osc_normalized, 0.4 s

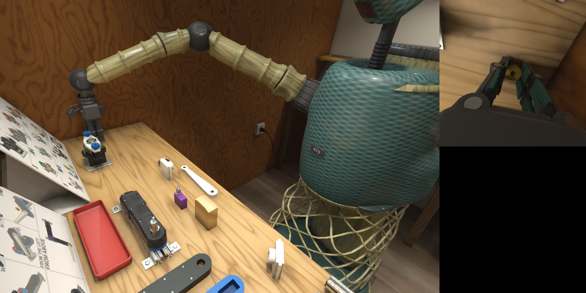R 927 -495 22, 0 -1 -100, 26 -96 1, 26. Base. Camera 814 501 485, -37 -79 -49, -92 40 4

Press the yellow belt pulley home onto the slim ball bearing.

[0.002, 0.006, 0.081, -0.004, -0.011, 0.000, 1.00, 0.000, 0.000, 0.000]
